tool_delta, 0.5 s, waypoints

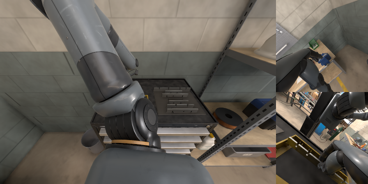R -73 392 375, 0 99 -11, 5 -11 -99, 0, tips 16 39 123, 24 54 125, 6 53 124, -14 42 56. L -443 99 -5, 0 100 0, 100 0 -9, 96, tips 17 13 122, 29 -106 123, 6 -107 125, -18 -107 121. Head -85 39. Camera 437, 0 63 78, 100 0 0

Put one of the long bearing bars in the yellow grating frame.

R500499512500500500501t506535481i498479490m500483490r500500500 L500500500500500500500
